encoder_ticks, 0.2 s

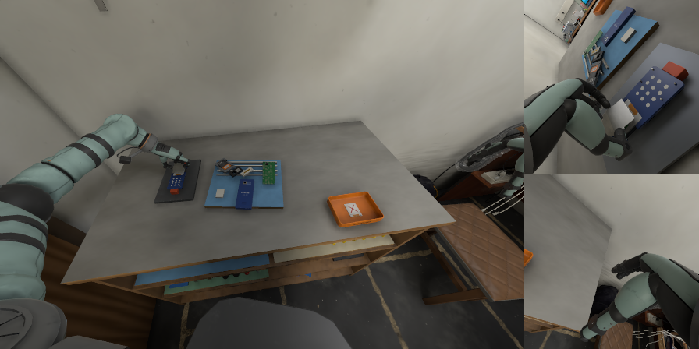R joints 56 113 -47 114 -102 58 -167, 460 -428 218, 0 0 -100, 100 0 0, 81, tips 13 -10 103, 18 89 104, 3 90 105. L joints 52 68 -42 64 140 -87 -56, 544 397 37, 6 1 -100, -23 97 -1, 23, tips 14 -14 91, 13 -64 91, 5 -37 55. Torso joints 236. Base. Head 8 41. Camera 145 12 508, 65 11 -75, 15 -99 -2
2688,3338,1511,3350,888,2706,146,81,13,-10,103,18,89,104,3,90,105,2638,2818,1575,2776,3644,1053,1411,23,14,-14,91,13,-64,91,5,-37,55,236,0,0,2048,2145,2516

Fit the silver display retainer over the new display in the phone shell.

2688,3337,1511,3350,887,2707,146,81,13,-10,103,18,89,104,3,90,105,2644,2805,1567,2747,3658,1032,1418,8,13,-17,90,15,-59,90,5,-38,54,236,0,0,2048,2144,2516
